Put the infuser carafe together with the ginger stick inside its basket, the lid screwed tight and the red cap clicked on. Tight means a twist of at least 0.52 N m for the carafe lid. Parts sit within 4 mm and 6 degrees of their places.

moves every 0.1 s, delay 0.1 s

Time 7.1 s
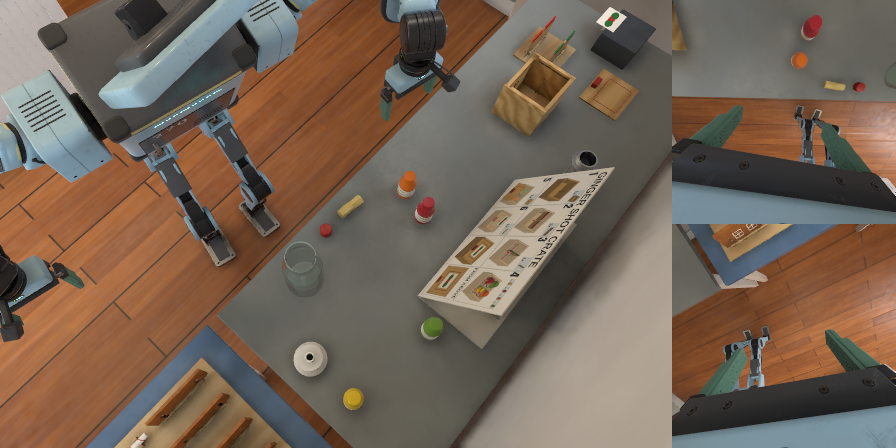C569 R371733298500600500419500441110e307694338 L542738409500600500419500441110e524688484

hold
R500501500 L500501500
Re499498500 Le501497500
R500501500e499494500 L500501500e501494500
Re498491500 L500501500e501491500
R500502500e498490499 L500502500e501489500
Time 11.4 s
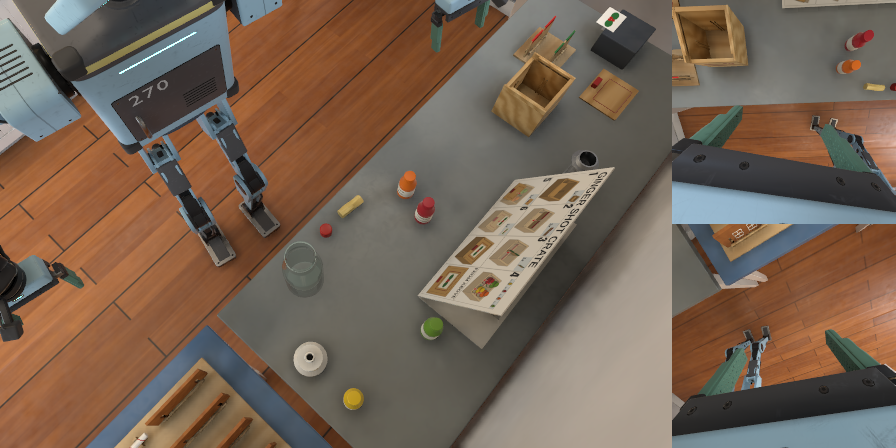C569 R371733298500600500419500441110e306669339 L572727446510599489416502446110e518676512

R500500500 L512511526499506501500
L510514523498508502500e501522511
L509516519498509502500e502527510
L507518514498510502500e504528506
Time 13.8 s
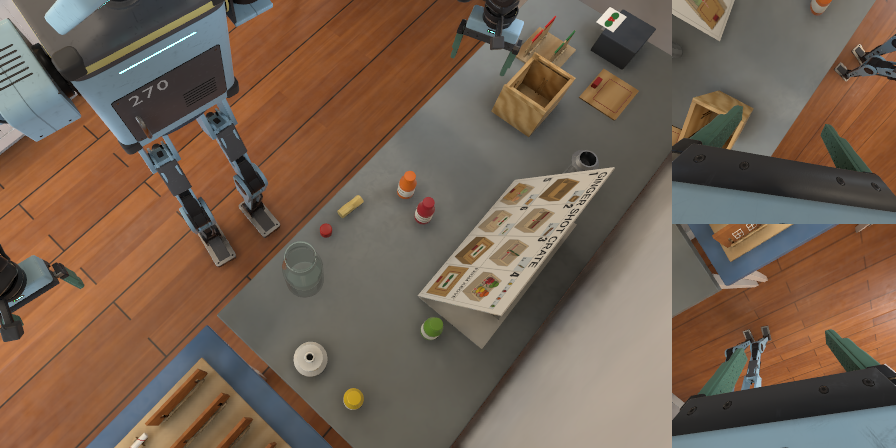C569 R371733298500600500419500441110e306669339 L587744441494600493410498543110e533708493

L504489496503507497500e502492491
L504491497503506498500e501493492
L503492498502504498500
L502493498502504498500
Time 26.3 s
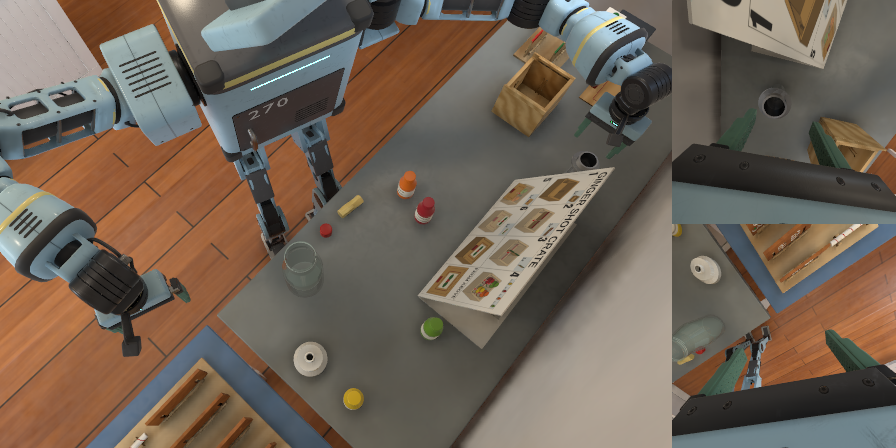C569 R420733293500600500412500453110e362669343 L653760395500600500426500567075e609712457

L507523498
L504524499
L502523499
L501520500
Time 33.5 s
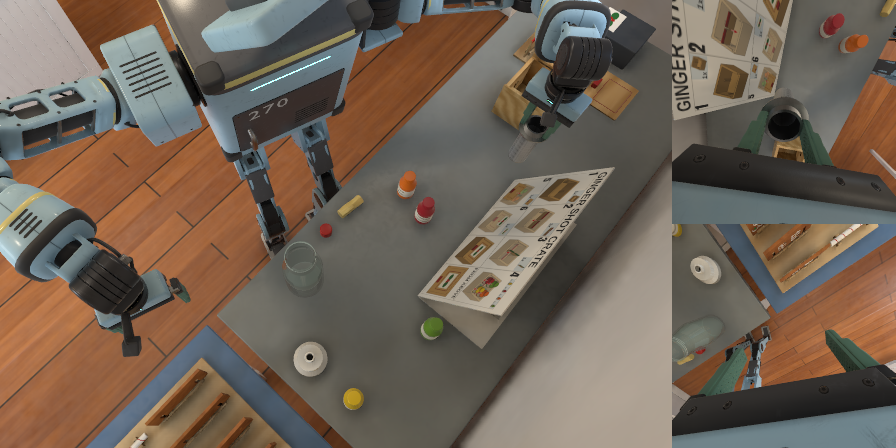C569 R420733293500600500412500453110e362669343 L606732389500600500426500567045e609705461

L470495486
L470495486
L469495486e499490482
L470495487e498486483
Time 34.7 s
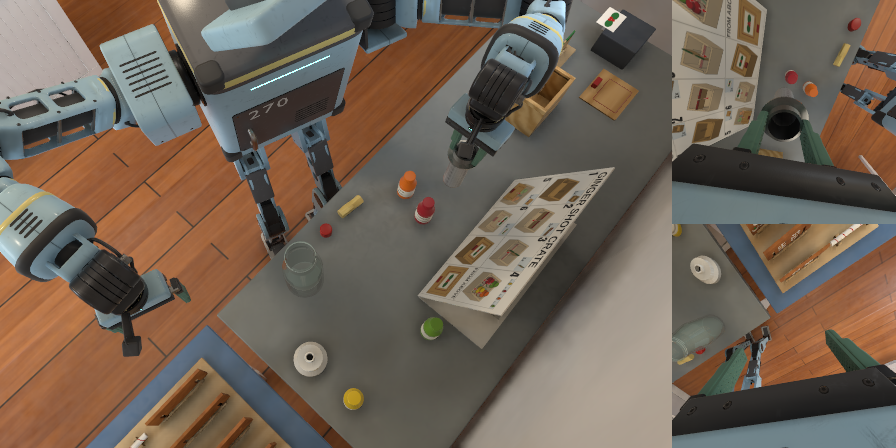C569 R420733293500600500412500453110e362669343 L566727371500600500426500567045e606695435

L470497486
L471498486
L471497485
L470498484
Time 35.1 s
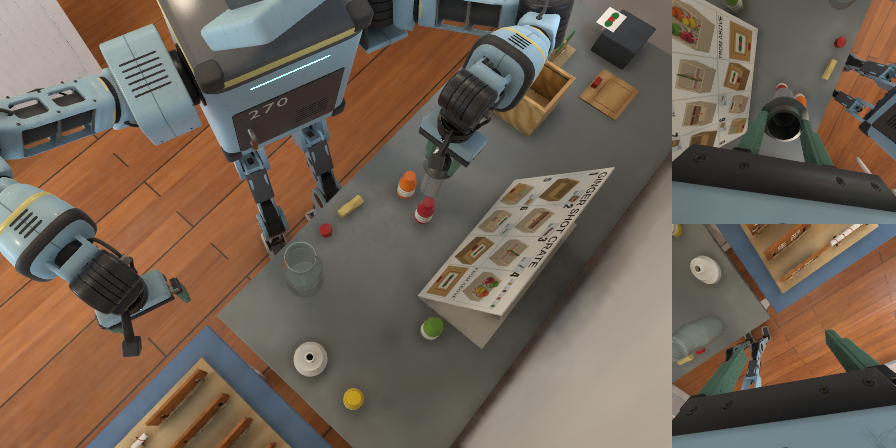C569 R420733293500600500412500453110e362669343 L553726365500600500426500567045e601691424

L470499484e485492474
L470499485
L470498485
L470498485
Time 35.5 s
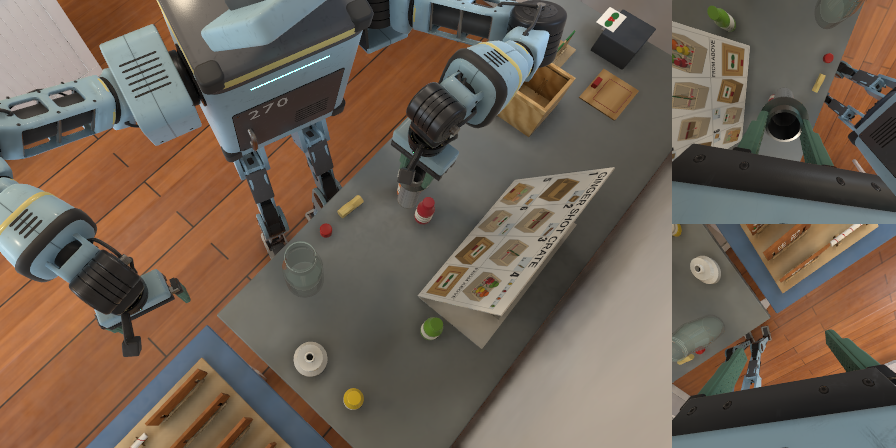C569 R420733293500600500412500453110e362669343 L540726358500600500426500567045e595688412

L470499485
L470500485
L471500485
L471500485e478493480
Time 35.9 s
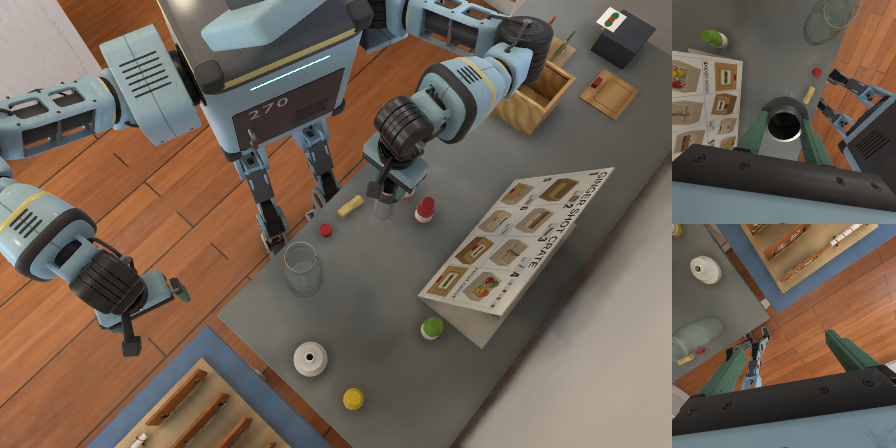C569 R420733293500600500412500453110e362669343 L527725351500600500426500567045e586686401

L470500485
L470499485
L470501484
L471501483
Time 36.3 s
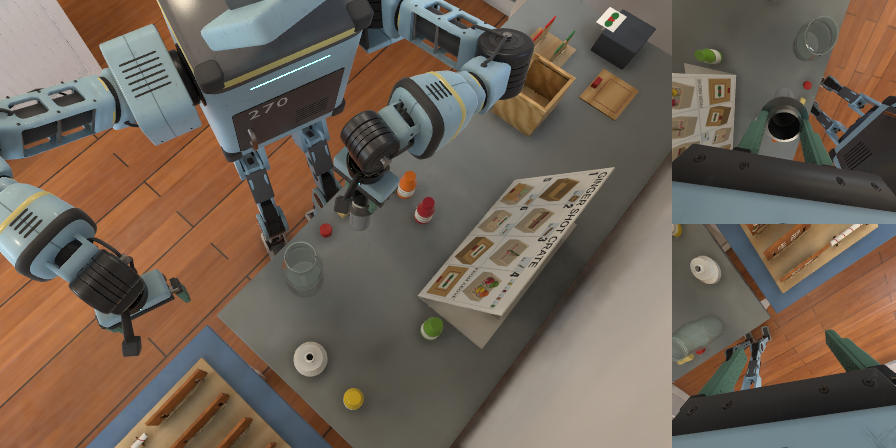C569 R420733293500600500412500453110e362669343 L514725345500600500426500567045e576684392

L471501484
L471500485
L470500485
L470501484e470496487
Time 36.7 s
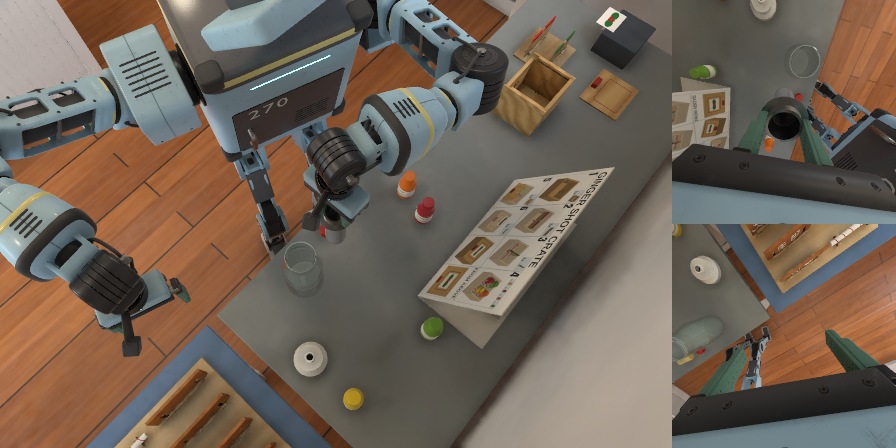C569 R420733293500600500412500453110e362669343 L501726338500600500426500567045e564684384

L471501484
L472500485
L475500486499500500500
L480500489
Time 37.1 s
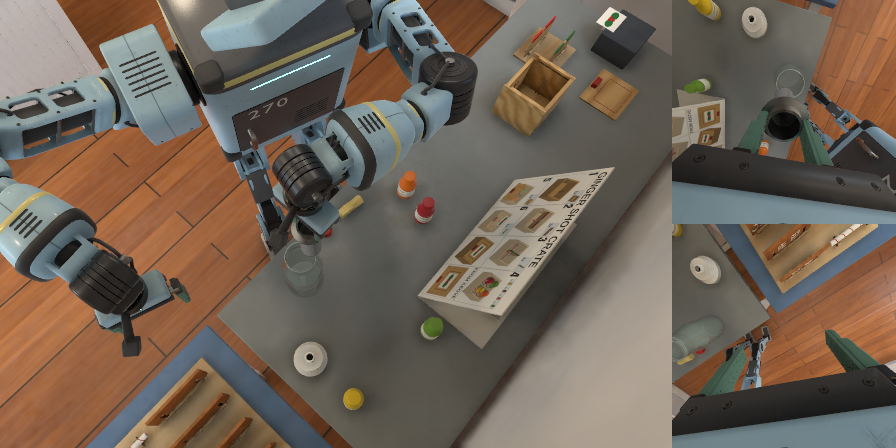C569 R420733293500600500412500453110e362669343 L489726331500600501426500567045e550683378

L486500492
L493499496
hold
L500500500
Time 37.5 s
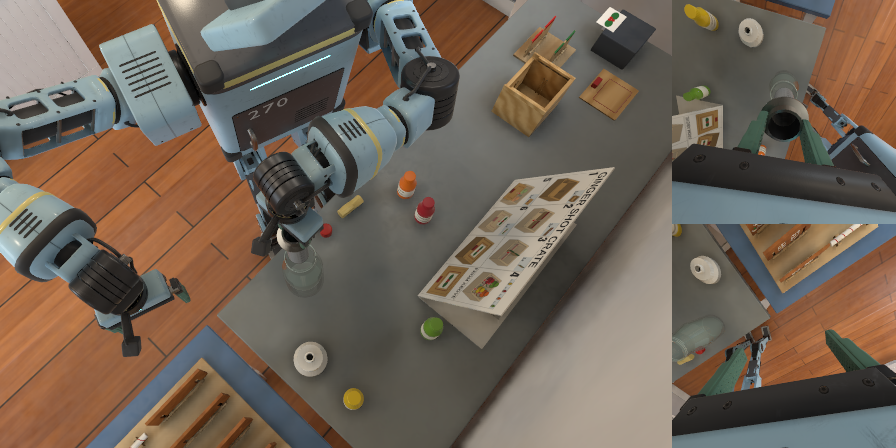C569 R420733293500600500412500453110e362669343 L483726328500600500426500567045e542684376

hold
hold
L500504500
L501509501
L501514501
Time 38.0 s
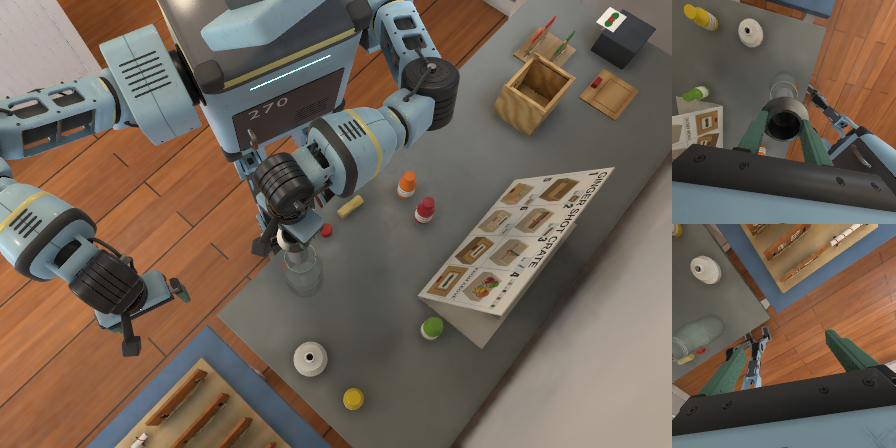C569 R420733293500600500412500453110e362669343 L483727328500600500426500567045e543684376

L500517500
L500520500
L500521500e503508499
L500522501e502507498
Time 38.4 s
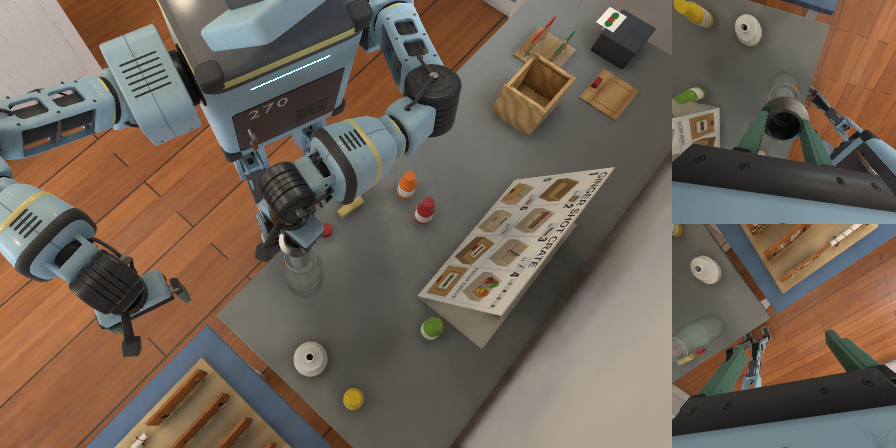C569 R420733293500600500412500453110e362669343 L483735328500600500426500567045e544688375

L500522501
L500523501
L500521500500499500500
L500520500
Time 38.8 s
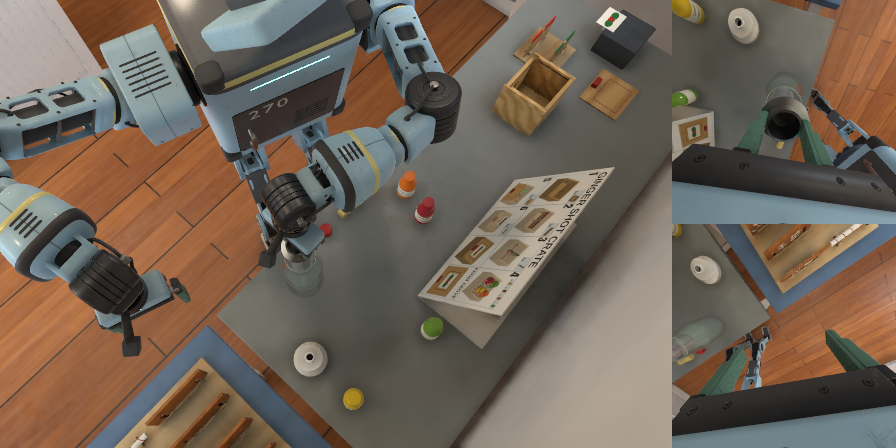C569 R420733293500600500412500453110e362669343 L483745328500600500426500567045e545692375

L500519500
L500515500
L500511501
hold
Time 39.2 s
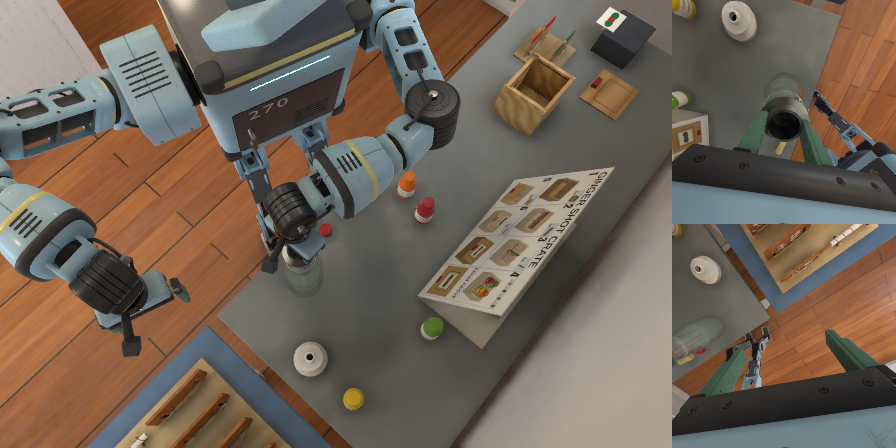C569 R420733293500600500412500453110e362669343 L483753329500600500425500567045e546697374

L500501500
hold
hold
L500502500
L500504500
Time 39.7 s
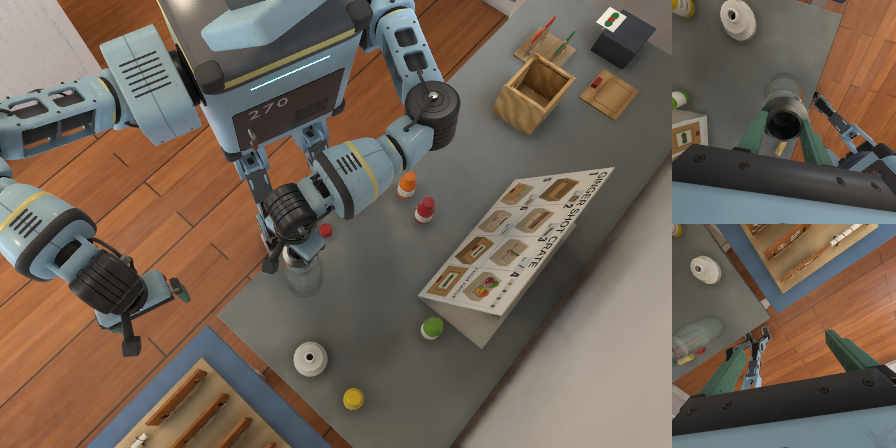C569 R420733293500600500412500453110e362669343 L483753329500600500425500566045e546697374

L500505500
L500506500
L500506501
L500506501
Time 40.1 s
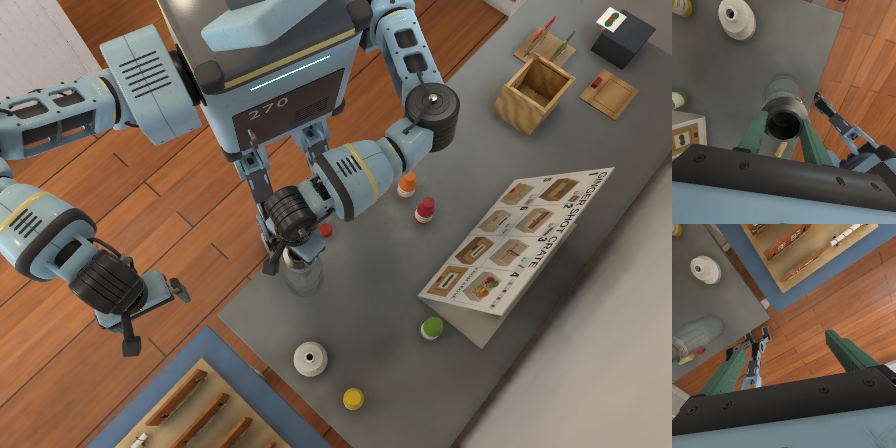C569 R420733293500600500412500453110e362669343 L483756329500600500425500566045e546699374

L500505500
L500504500
L500502500
L500502500
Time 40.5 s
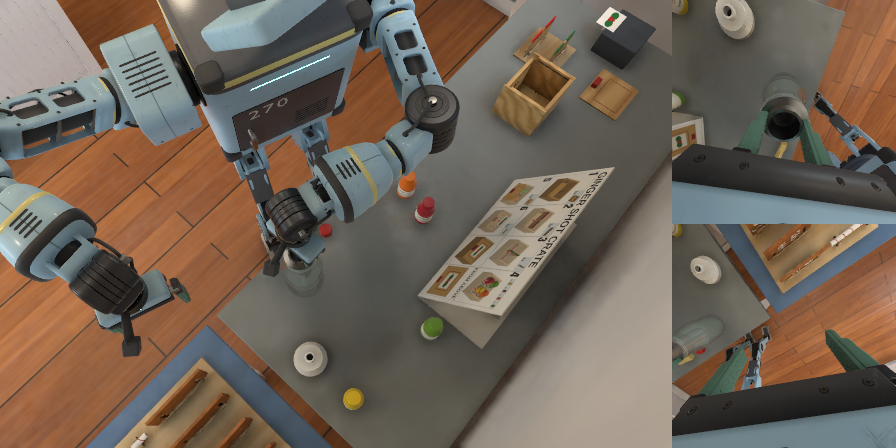C569 R420733293500600500412500453110e362669343 L483758329500600500425500566045e546700374

hold
L501502499
hold
L500502500
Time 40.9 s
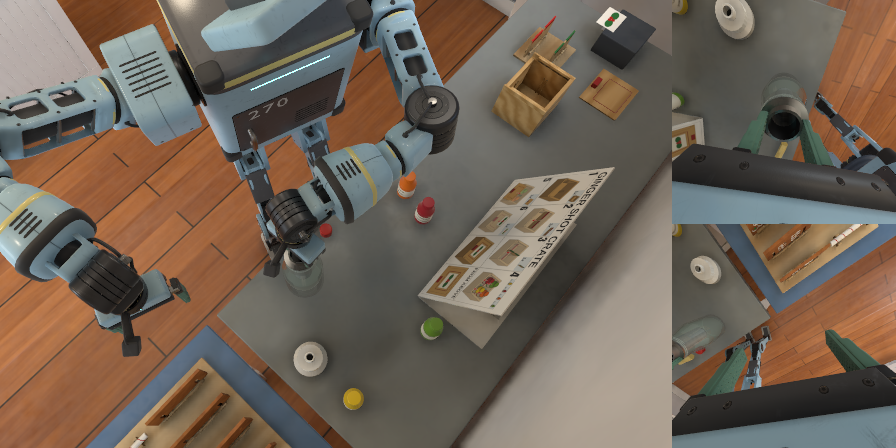C569 R420733293500600500412500453110e362669343 L484759329500600500425500566045e546701374

L500500500
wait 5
L500500500500500500517
hold
hold
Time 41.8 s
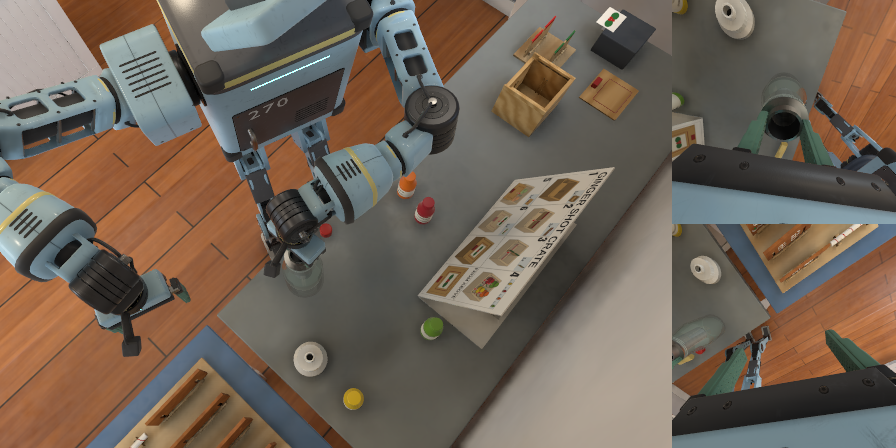C569 R420733293500600500412500453110e362669343 L484759329500600500425500566052e546701374

hold
hold
hold
L500493501
L500486502
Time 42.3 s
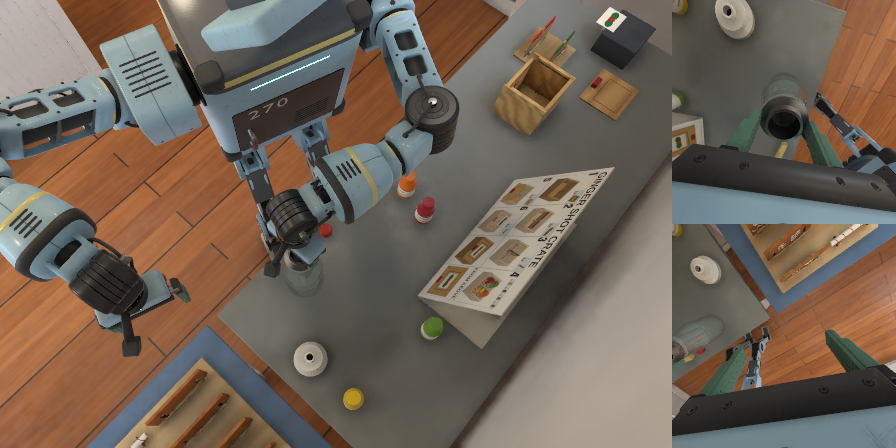C569 R420733293500600500412500453110e362669343 L484759329500600500425500566062e546701374

L501479503
L504477507500501500500
L511484515500502500500
L517493523500503500500
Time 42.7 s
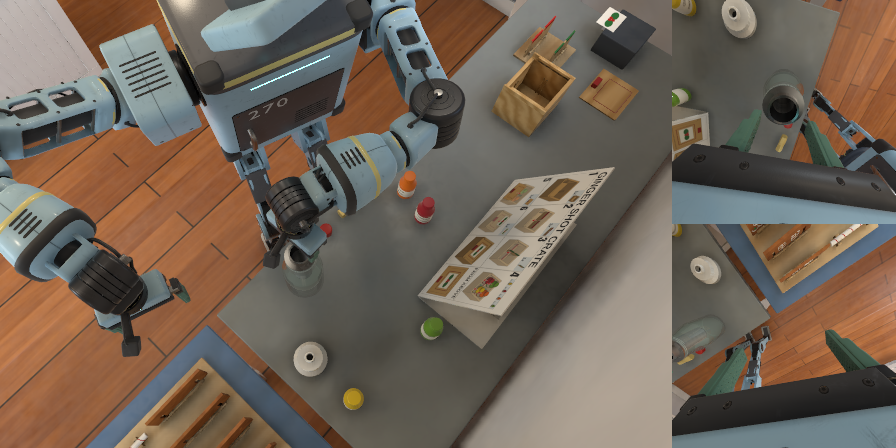C569 R420733293500600500412500453110e362669343 L485750331500600500426500567062e548697375

L520498527501504500500
L520500528501504500500e527496512
L520501528500503500500
L519501528500503500500
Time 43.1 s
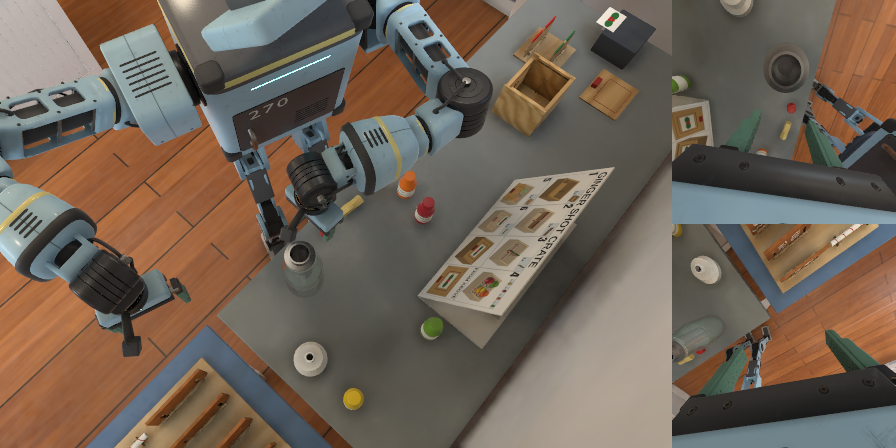C569 R420733293500600500412500453110e362669343 L494749343500600500430500571062e560695379

L519504528501503499500
L518506528502503499500
L516511528503503498500
L514516527503502497497
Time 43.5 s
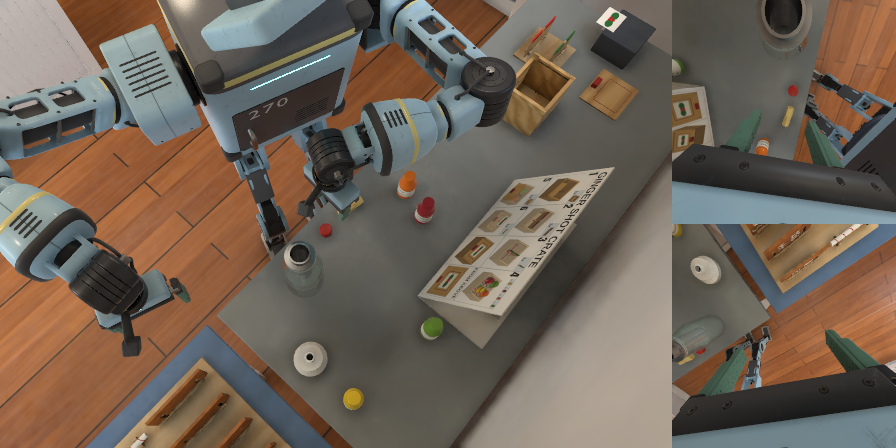C569 R420733293500600500412500453110e362669343 L502751355501600501433500574062e571695385

L511521525504501496500
L508524523505501495500
L505527520505501494500e498508497
L503528518504500495500e496509496
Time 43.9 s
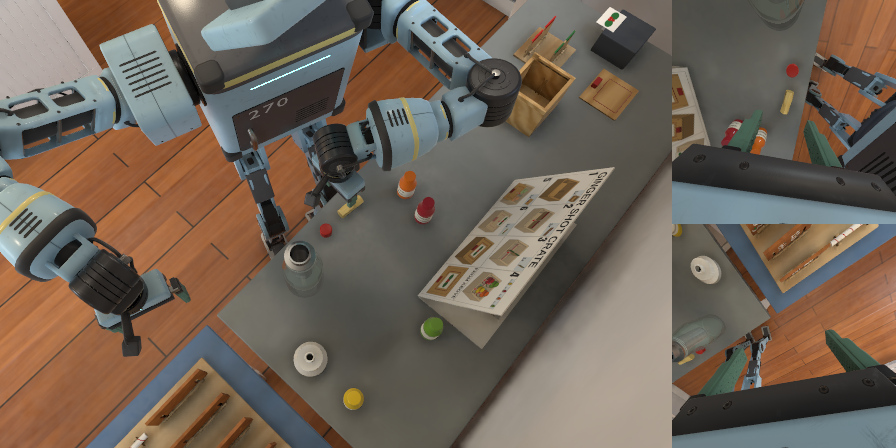C569 R420733293500600500412500453110e362669343 L506761366508599507435500576059e575699388

L502530515503500496500e497513496
L502531512503500497497e497516497
L501532507e497518497
L500533503
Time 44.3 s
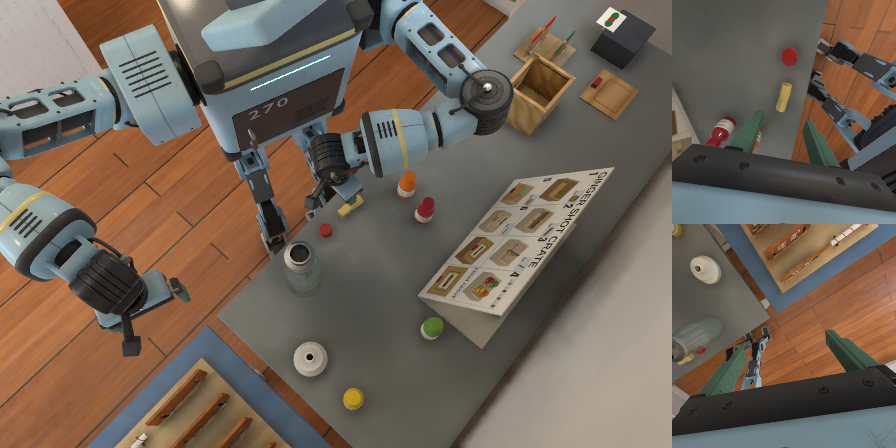C569 R420733293500600500412500453110e362669343 L507774372513598511435500576056e573705386

L500532501
L500528500
L500523500
L500517500
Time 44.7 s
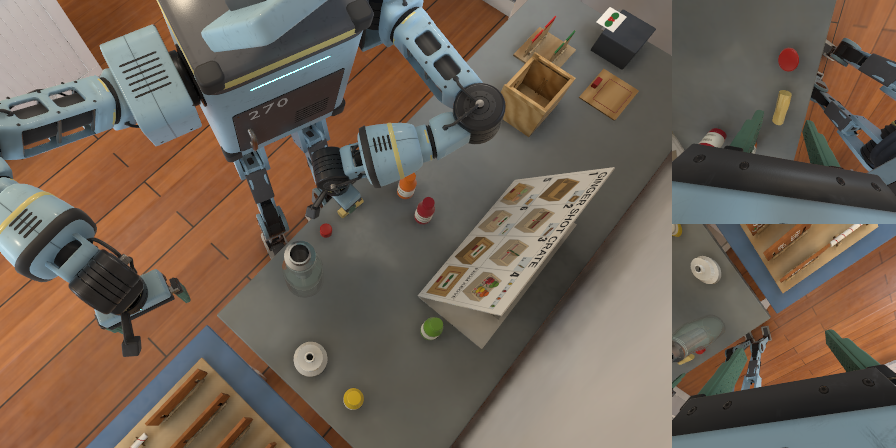C569 R420733293500600500412500453110e362669343 L507787372513598511434500576056e572713385

L500509500
hold
hold
hold
L500503500
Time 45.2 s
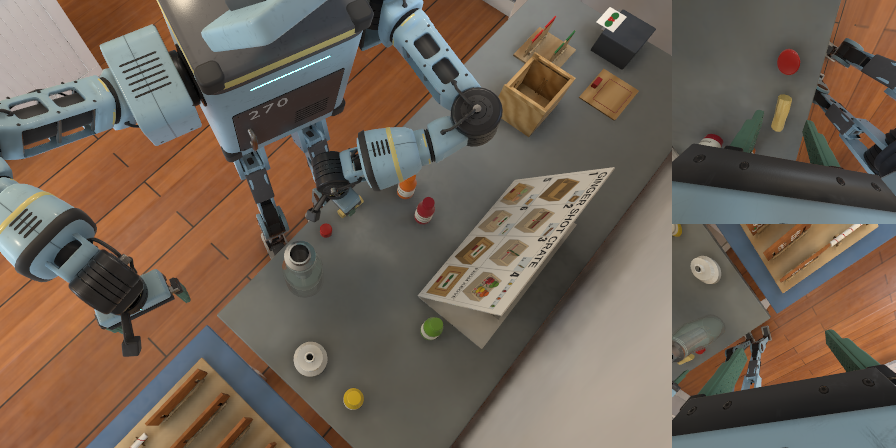C569 R420733293500600500412500453110e362669343 L507791372513598511435500576056e572716385

L500507499500500500497
L500512500
L501515500
L502517500
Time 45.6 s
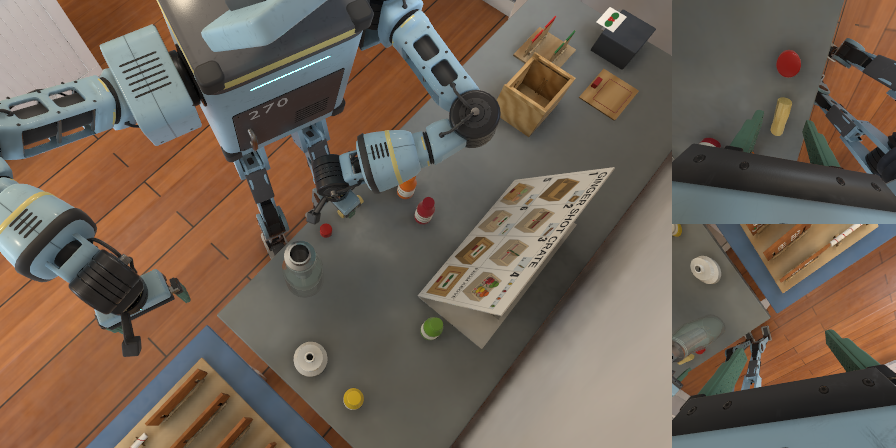C569 R420733293500600500412500453110e362669343 L507794372513598511435500576056e572718385

L501518500
L501518500
L501516500e497506499
L501512500
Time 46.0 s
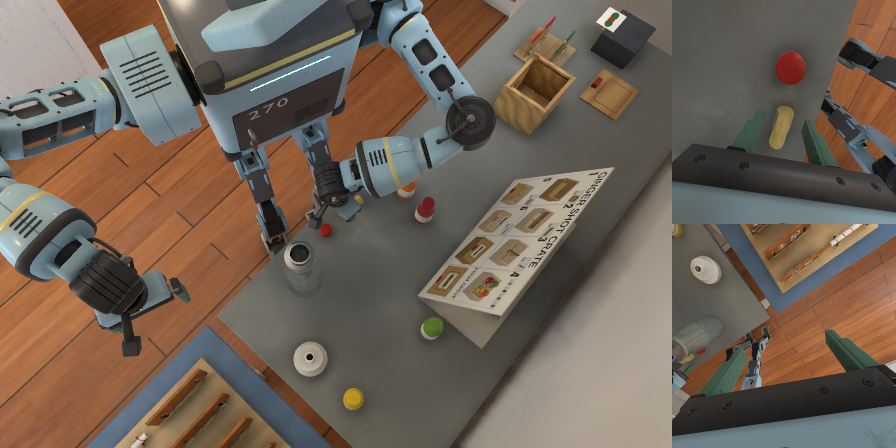C569 R420733293500600500412500453110e362669343 L508802372513598511434500576053e571723386

L501509499
L500505499
L500502500500500500497
hold
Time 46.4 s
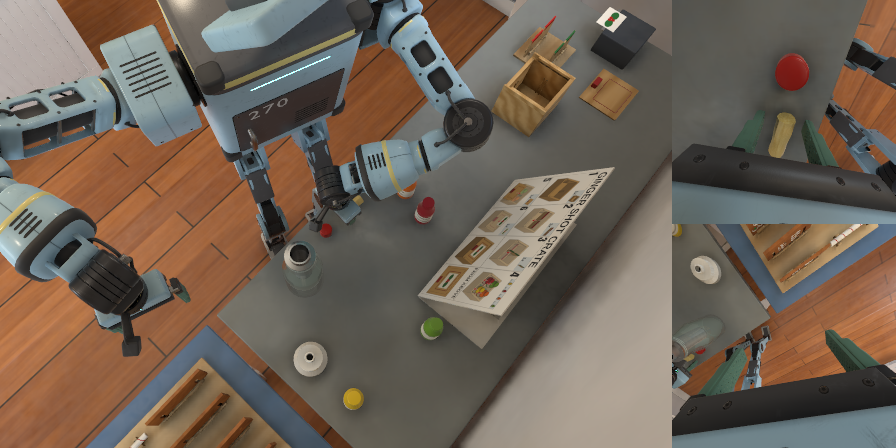C569 R420733293500600500412500453110e362669343 L508805372513598511435500576053e570724385

L500500500500500500493
L500500500500500500493
L500500500500500500493
L500500500500500500493
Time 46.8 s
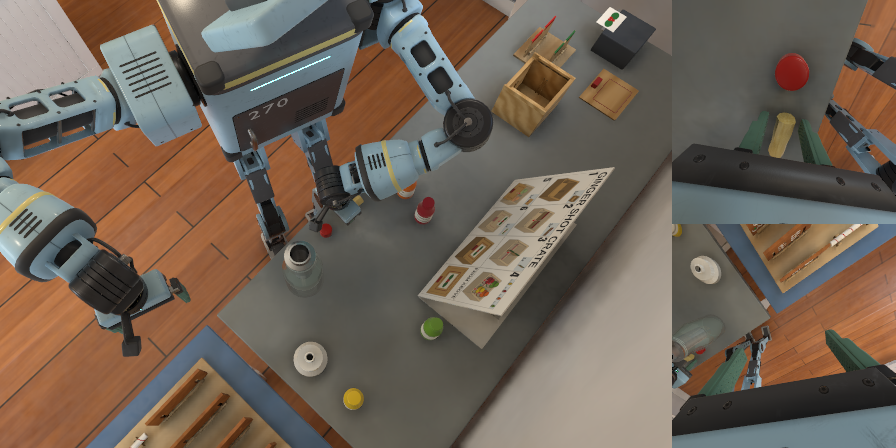C569 R420733293500600500412500453110e362669343 L508805372513598511435500576038e570724386

L500500500500500500493
L500500500500500500493
L500500500500500500493
L500500500500500500493
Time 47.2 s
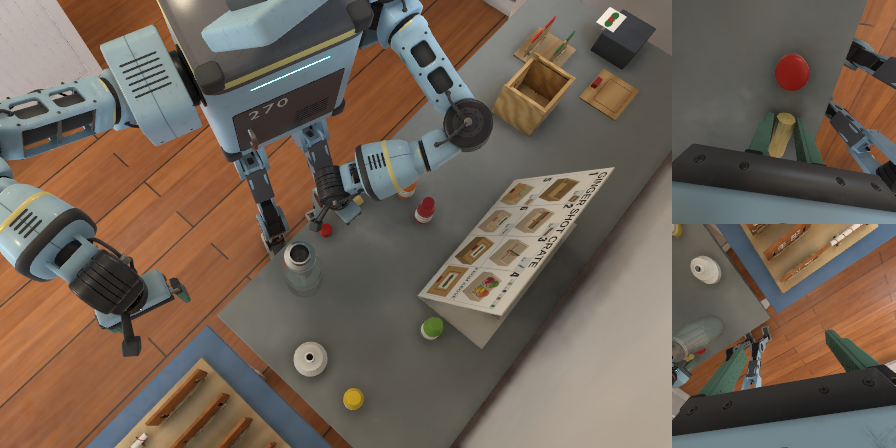C569 R420733293500600500412500453110e362669343 L508805372513598511435500576024e570724386

L500500500500500500493
hold
hold
L500500500500500500493
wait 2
L500498500
L500497500
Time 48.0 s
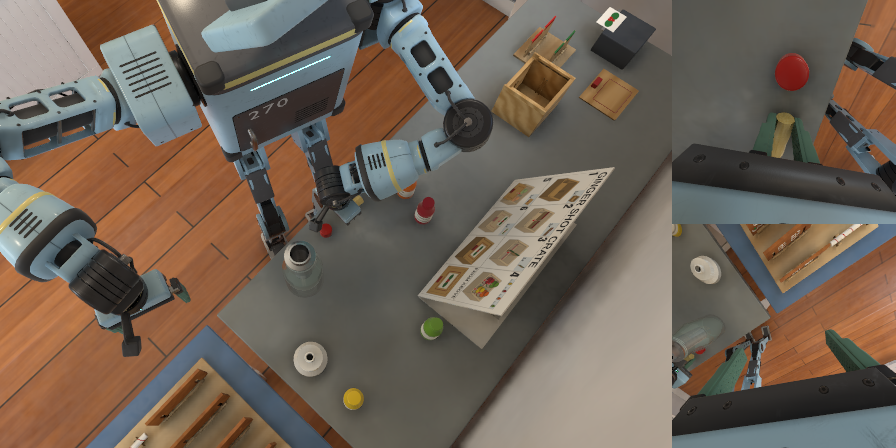C569 R420733293500600500412500453110e362669343 L508805372513598511435500576022e570724386

L500494500
L500492500
L500489500
L500486500
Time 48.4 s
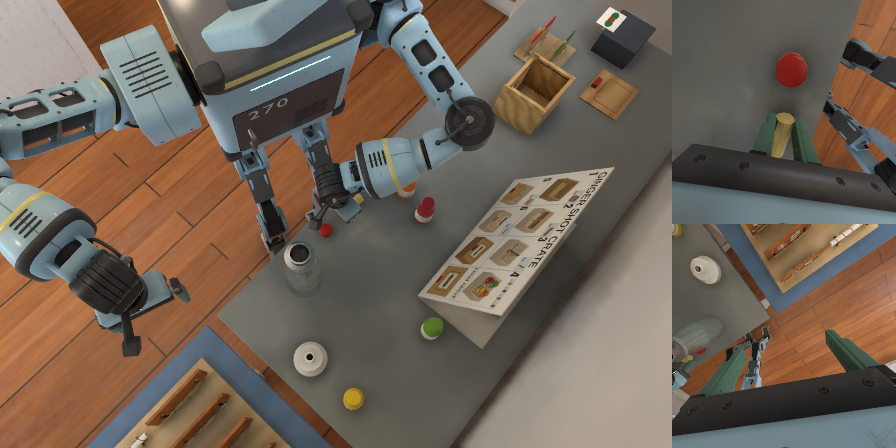C569 R420733293500600500412500453110e362669343 L508803372513598511435500576022e571723385

L500480500
L500474500
L498471498499499501500
L496470496497498503500
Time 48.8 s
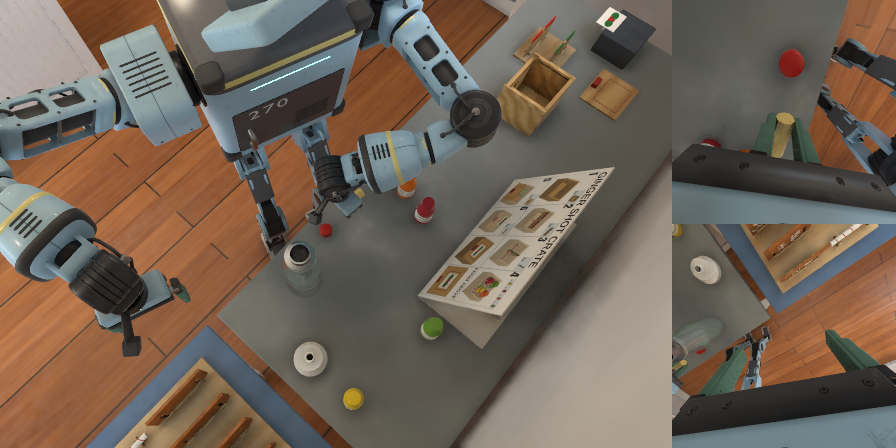C569 R420733293500600500412500453110e362669343 L508793372513599511434500575022e572718386

L494470492494497505500
L493472490491496507500e509484506
L491474489489495508500e510486508
L491476488489495509500e511490509
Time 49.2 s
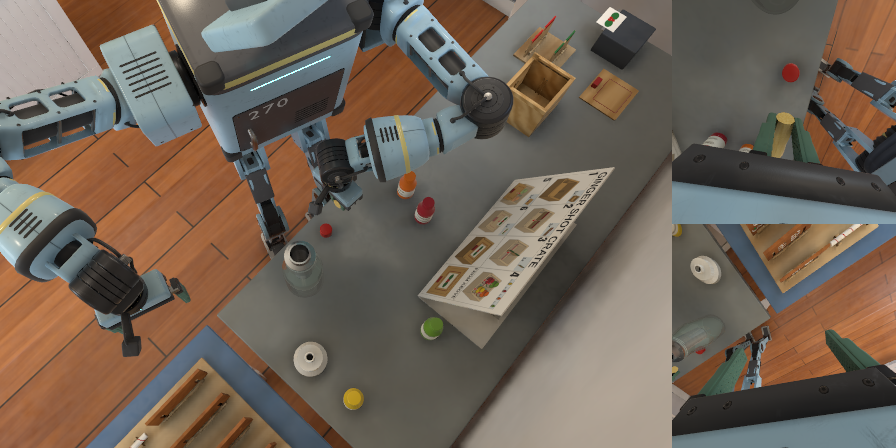C569 R420733293500600500412500453110e362669343 L505780368504600500430503572022e575711387

L491478488489495509500
L491478489489494509500
L491477488489495509500
L492477488489495509500
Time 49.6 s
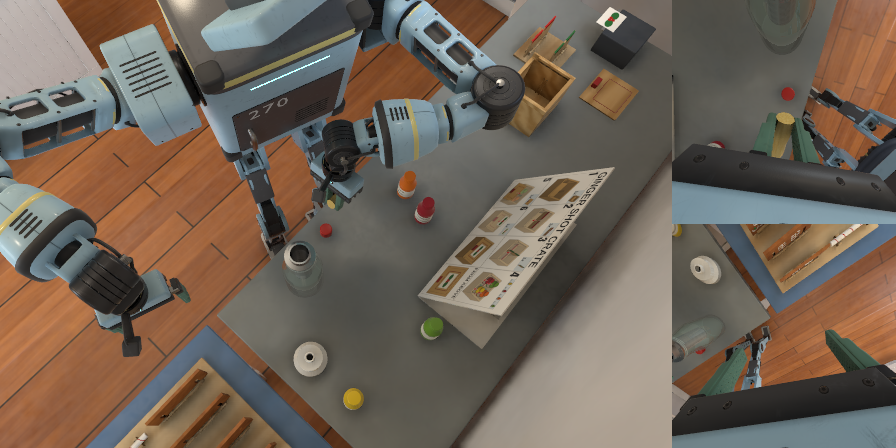C569 R420733293500600500412500453110e362669343 L501770363492598484424504565022e580708391

L492477489489495509500
L492477489489495509500
L491477488489495509500
L491477488489494509500
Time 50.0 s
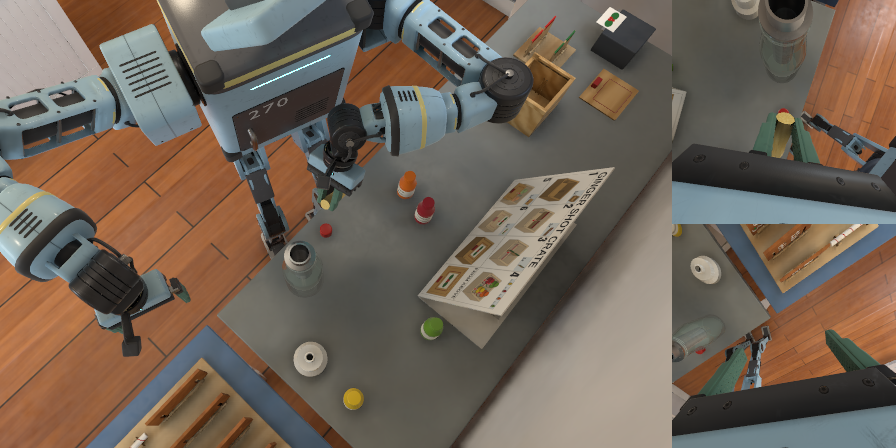C569 R420733293500600500412500453110e362669343 L497759358479591464418504557022e584706394

L492478488489494509500e504497504
L492479487488495508500
L492480486488495508500
L492482486488495507500
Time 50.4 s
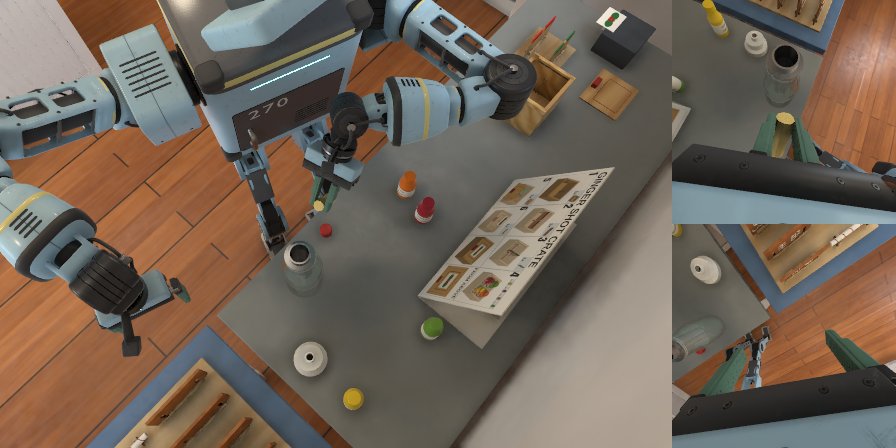C569 R420733293500600500412500453110e362669343 L494750353473582449414503551022e585706395

L492483485487494507500
L492484485487494507500
L492485485487494506500
L492486484487494506500
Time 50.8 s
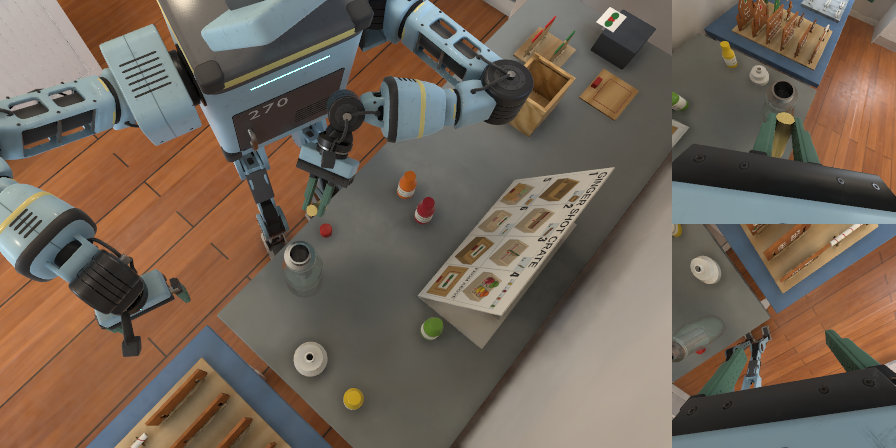C569 R420733293500600500412500453110e362669343 L490743346470568433409502542022e584708394

L492487483487495506500
L493488483487494505500
L493488483487494505500
L493488484487494505500e489511492
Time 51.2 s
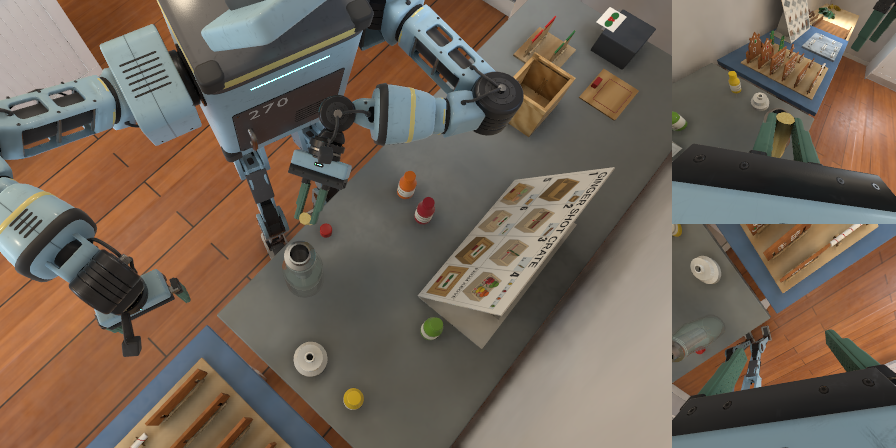C569 R420733293500600500412500453110e362669343 L487737339472551419406502534022e580713391

L493489484486494505500e488511492
L493491484486494505500
L495497485487495504500
L496504486489495503500
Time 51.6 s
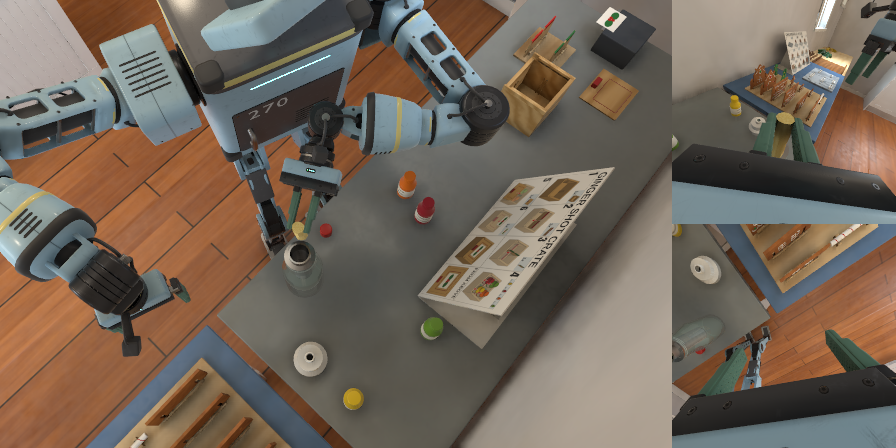C569 R420733293500600500412500453110e362669343 L484733332476531408403500525022e575719388

L497508489491496503500
L498509493493498502500
L499506496496499501500
hold
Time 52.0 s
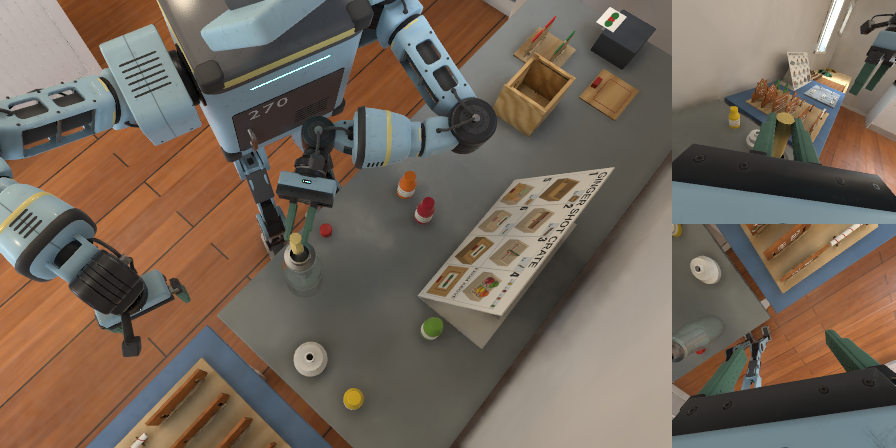C569 R420733293500600500412500453110e362669343 L483736327480519404402500520022e571727387

hold
hold
L501502500
L501505499
L501508499
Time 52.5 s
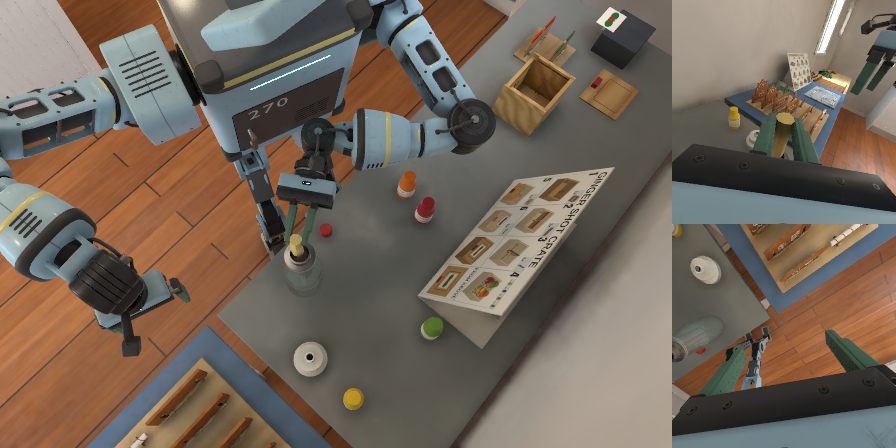C569 R420733293500600500412500453110e362669343 L483737327480518404402500520022e571728387

L501509499e501503501
L500511499e501504501
L500512499e500506502
L500513500e500507502
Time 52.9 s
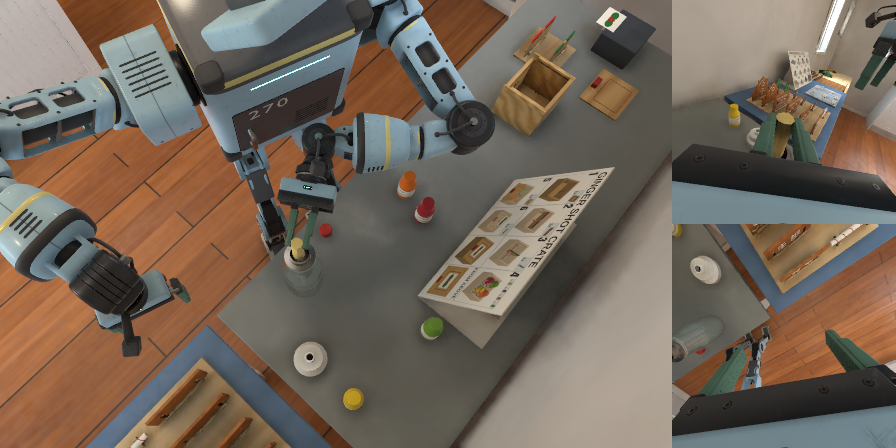C569 R420733293500600500412500453110e362669343 L483741327480518404402500520022e571730388

L500513501e500507502
L500513500
L500512500
L500512500
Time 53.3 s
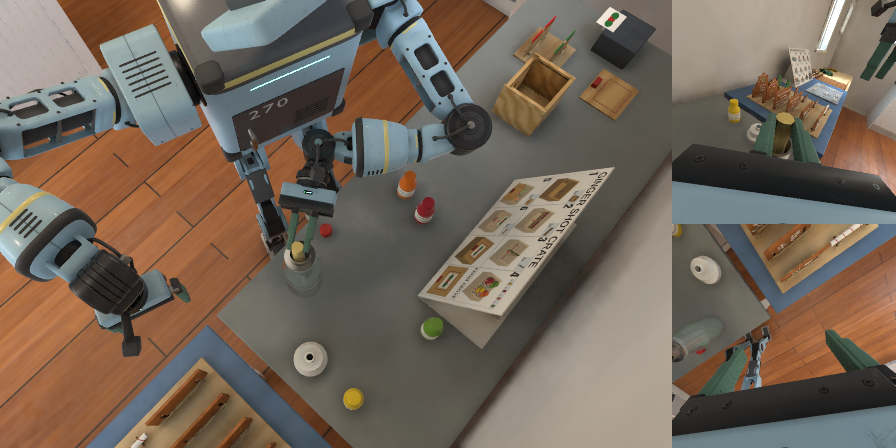C569 R420733293500600500412500453110e362669343 L483747327480518404402500520022e571733389

L500511500
L500509500
L500506500
L500503500
